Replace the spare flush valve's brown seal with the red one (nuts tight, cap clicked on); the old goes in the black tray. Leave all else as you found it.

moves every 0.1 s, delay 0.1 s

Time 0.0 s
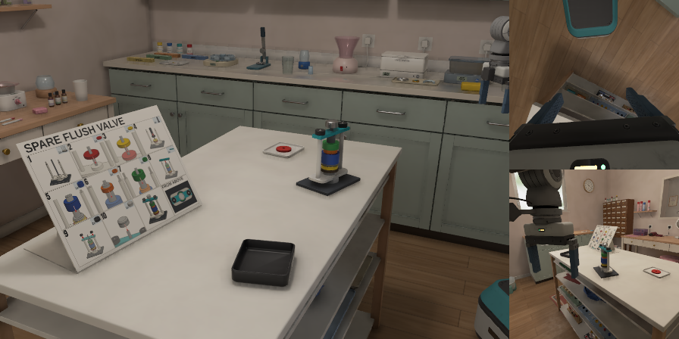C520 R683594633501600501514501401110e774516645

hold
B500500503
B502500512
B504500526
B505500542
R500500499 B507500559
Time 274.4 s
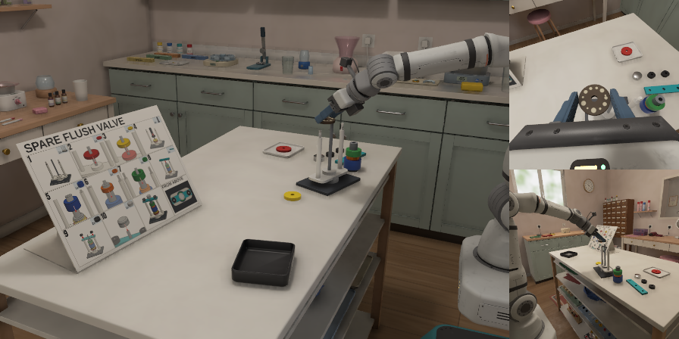C520 R550595606446566552570500572055e673544565

R478499465500497500500
R479500465500495501500
R480500462499493501500
R480498459499493500500
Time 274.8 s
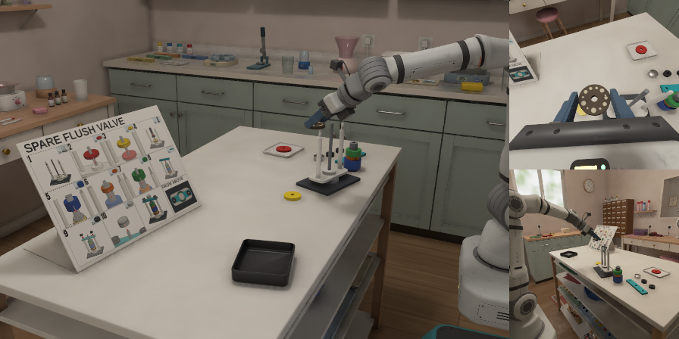C520 R540595592443566550566500575055e666544564

R480499458500493500500
R480500458500493500500
R482500458500493500500
R484501457500493500500
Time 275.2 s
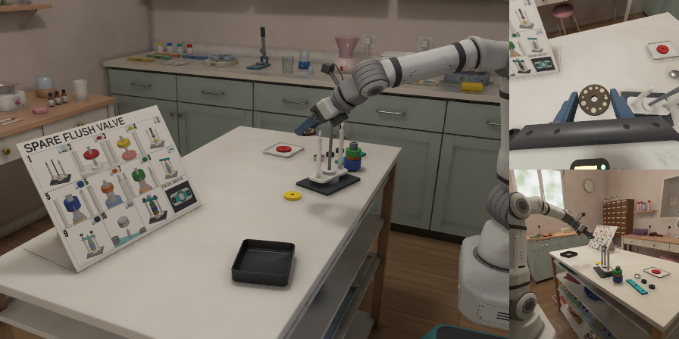C520 R532595574439566544558500581055e660545562

R484502457500493500500
R484503458500493500500
R484503459499493500500
R484502459499493501500
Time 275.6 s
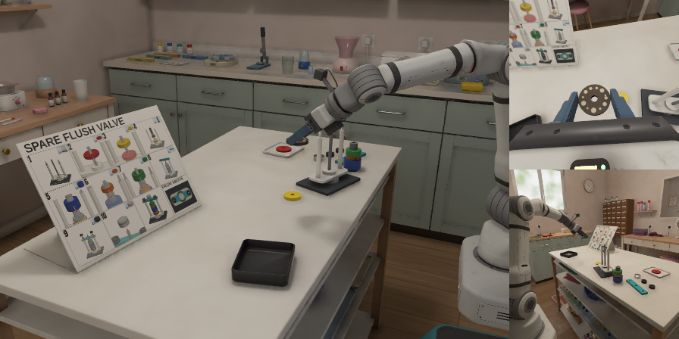C520 R525596556435566538550500587055e653547558

R484503460500493501500
R484505460500493500500
R485505459500493500500
R486504458500493500500
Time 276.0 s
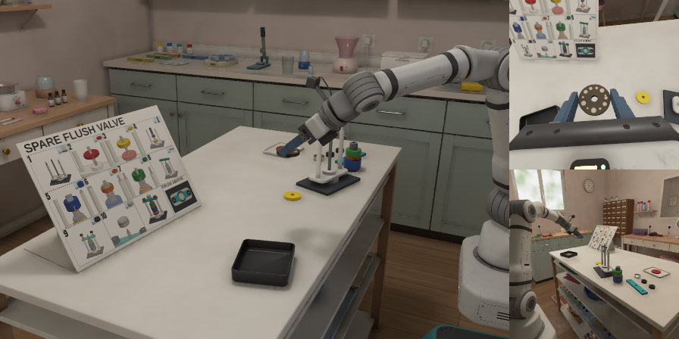C520 R518597539432566531542500591055e646549553

R486505458500493500500
R486506459499494500500
R487507459499494501500
R488508459500493501500
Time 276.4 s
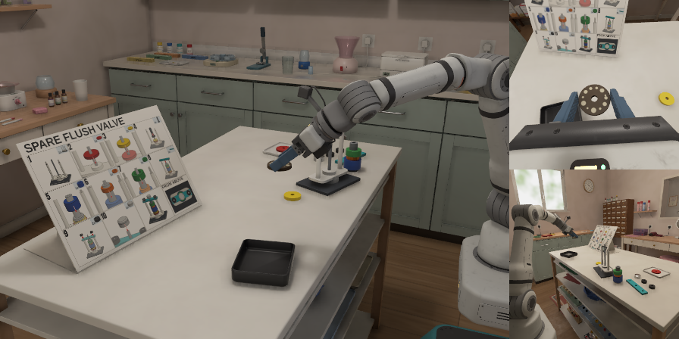C520 R512600522429566525533501594055e638553547

R488511459500493500500
R488514460500493500500
R488521463500493500500
R490528468500493500500
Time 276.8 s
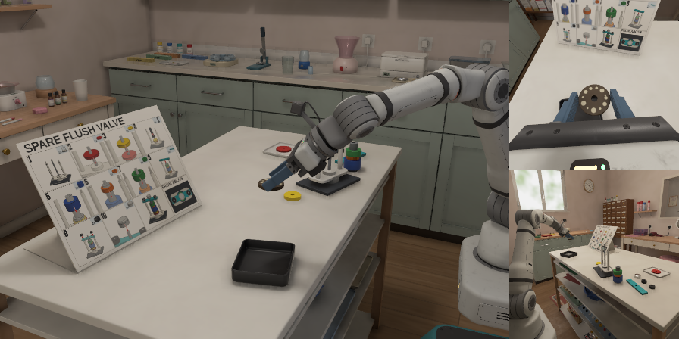C520 R507605505427566518524500597055e632558540

R493535476
R496539484
R497541489
R497541492
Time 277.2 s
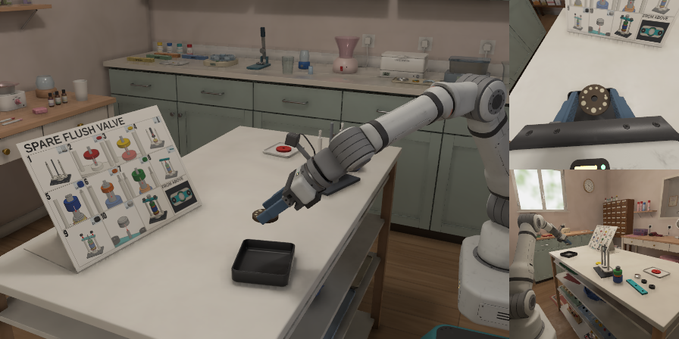C520 R504620495426566514519500598055e626563534

R499538495
R500534497
R500530499
R500526499
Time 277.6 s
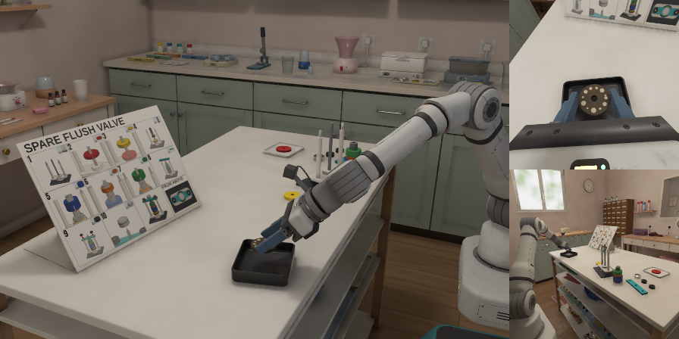C520 R504635493426566514519500598055e622566531

R500519500
R500513500
R500507500
hold
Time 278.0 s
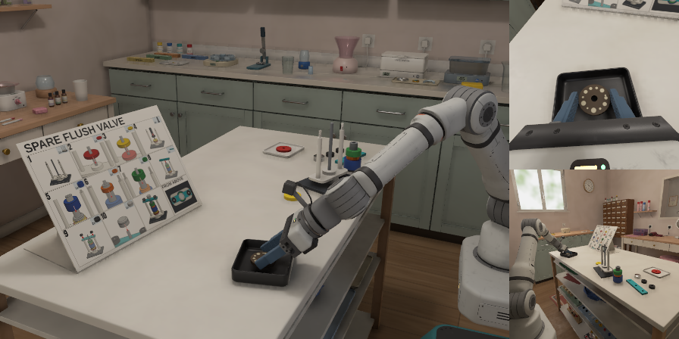C520 R504643493426566514519500598055e620569530

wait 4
R500500500
R500502501
R500503501
R500503501
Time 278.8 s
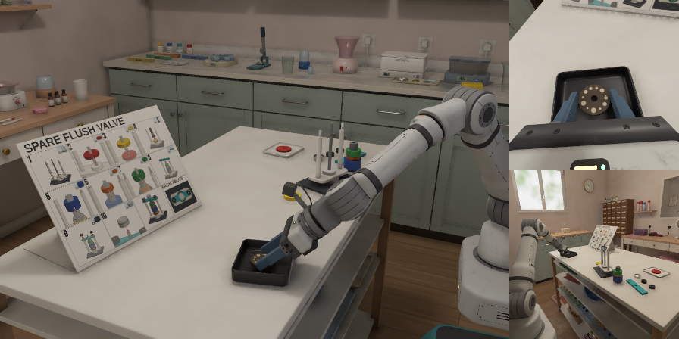C520 R504643493426566514519500598055e620569530

R501502500
R501503500
R501503499
R500503499
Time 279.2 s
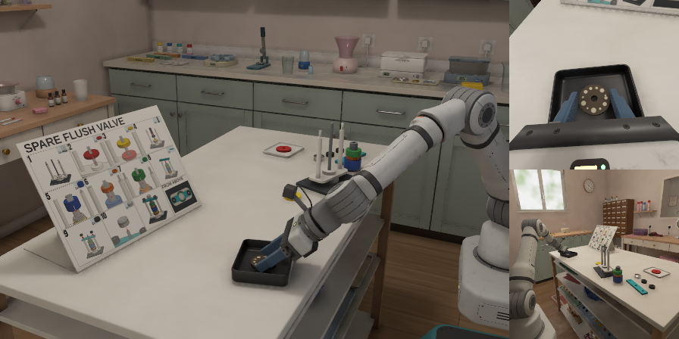C520 R504645493426566514519500598055e620569530

R501502500
R501503500
R500500500
hold
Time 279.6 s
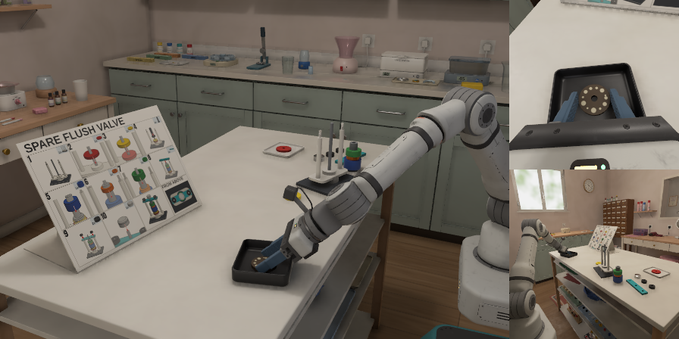C520 R504645493426566514519500598055e620569529

hold
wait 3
R500500500500500500515
R501500500500500500512
hold
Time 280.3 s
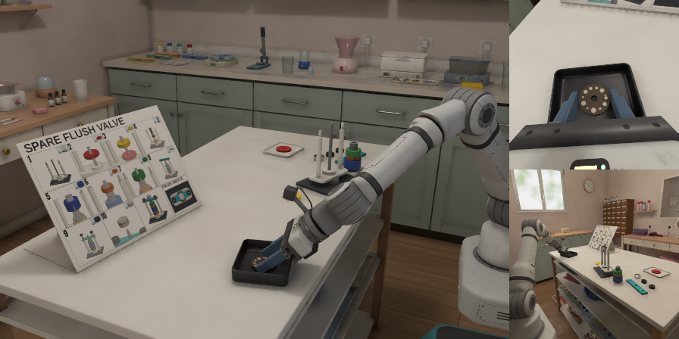C520 R504645493426566514519500598055e620569529

hold
hold
hold
R500490499
R501481499
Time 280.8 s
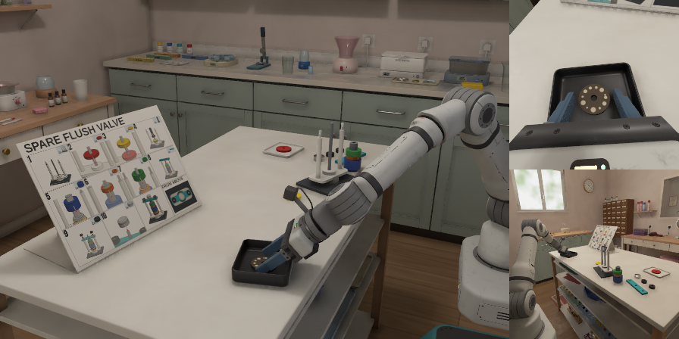C520 R504645493426566514519500598067e620569529

R502475499
R502476500
R501479502
R501479505
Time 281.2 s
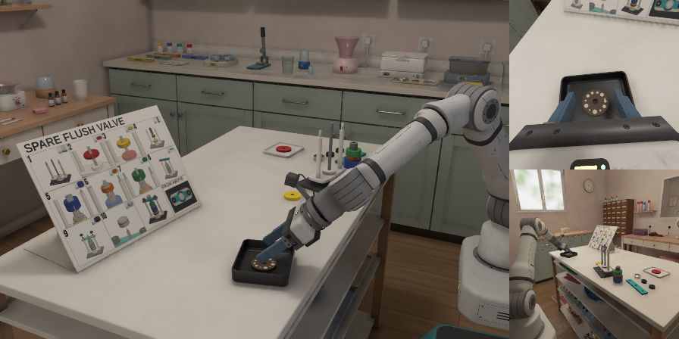C520 R505638493426566514519500598067e622567531

R503476508
R504470512
R506463518500502500500
R507459525500504500500
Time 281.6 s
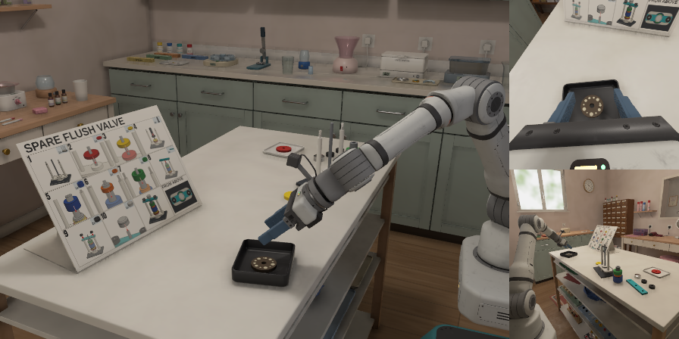C520 R506626496426566514519500598067e626563534

R509459532500505500500
R510461537500505500500
R510467540500505500500
R510472542500506500500
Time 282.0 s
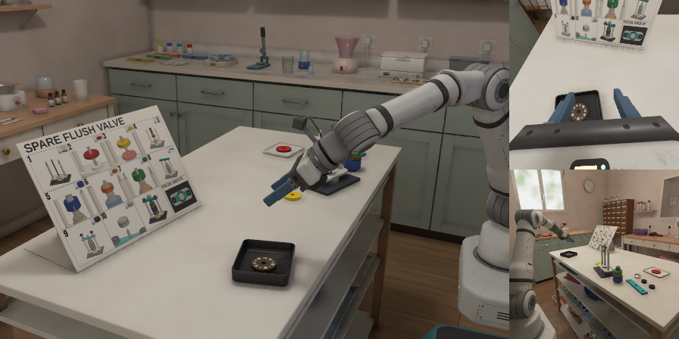C520 R509610509427566518525500597067e633557541

R508477544500506500500
R507479547500506500500
R508483548500506500500
R510486548500506500500
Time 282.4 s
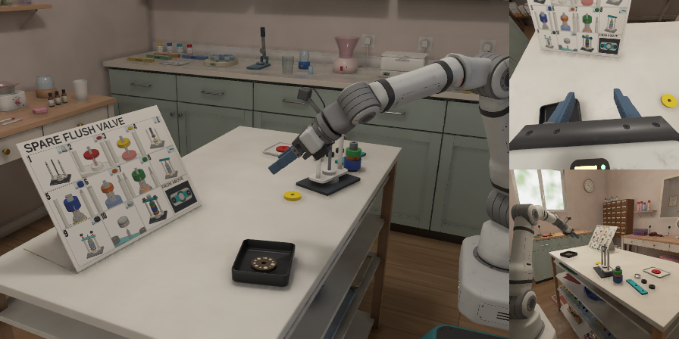C520 R513599527429566524533501595067e640552549

R512489549500505500500
R512490550501505500500
R513491552501506500500
R513492552500506500500
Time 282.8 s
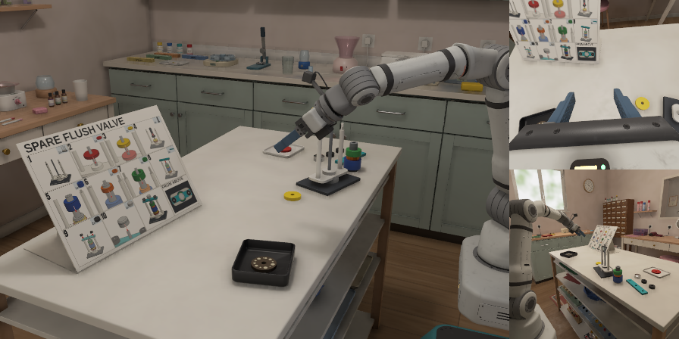C520 R518594548431566529540501592067e647549556

R513491552500506500500
R513491551500506499500
R512493551500506499500
R512494552500506500500
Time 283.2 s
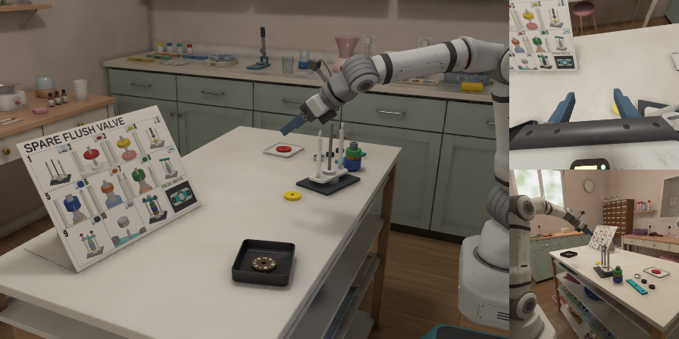C520 R523591569434566535547501588067e654546561

R511496551501506500500
R510497550501505500500
R508498551500505500500
R508497552500506500500
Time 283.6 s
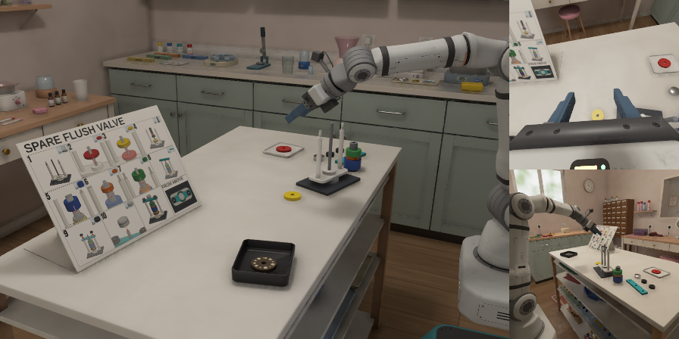C520 R528589591437566540554500584067e657546565

R508499552501506500500
R508501552501506500500
R507502552500506500500
R505501552500506500500
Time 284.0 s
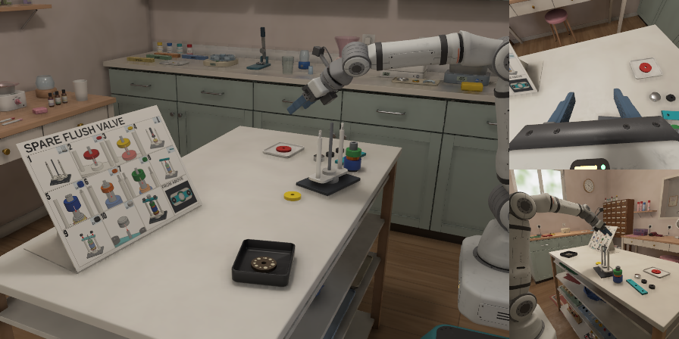C520 R531589613440566545560500580067e657546568

R503502553500506500500
R501503555501505500500
R500506554501505500500
R500509553500506500500
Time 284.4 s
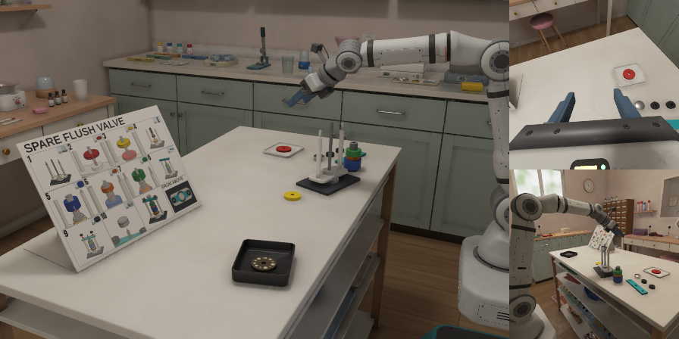C520 R533590635444566549566501575067e652547573

R499512551500506500500
R496514550501506500500
R495516548501506500500
R496519546500505501500
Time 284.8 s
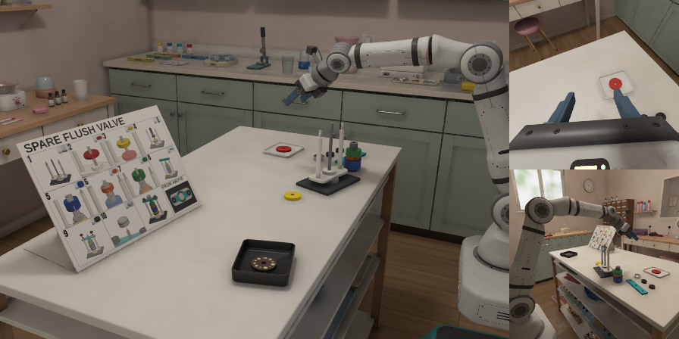C520 R532595657448566554572500569067e644551582

R496525545500505501500
R495531543501505500500
R493538539
R493541533500501500500
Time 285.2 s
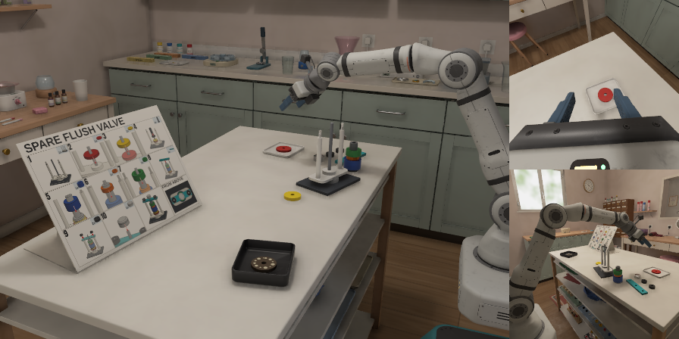C520 R530605676452566558577501563067e635557591

R494541526
R495539519
R497536513
R498533510
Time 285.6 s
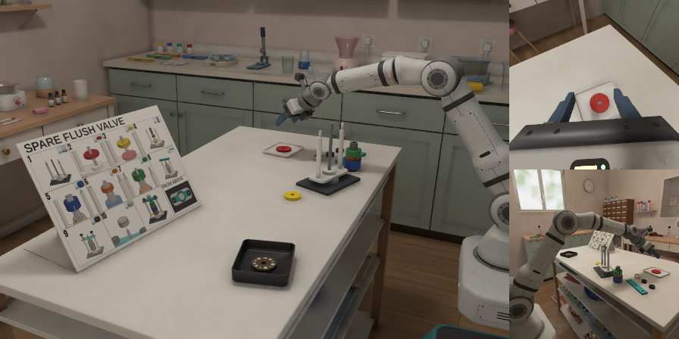C520 R528622687453567558578501563067e628563600

R498529507
R498525505
R499520502
R500515501
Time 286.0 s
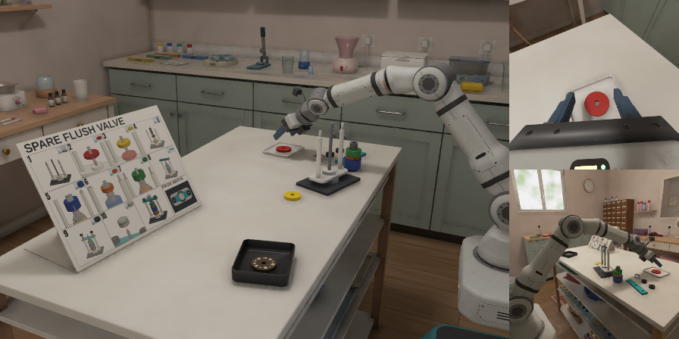C520 R527635691453566558578500563067e625567603

R500508500
R500503500
R500500500
hold
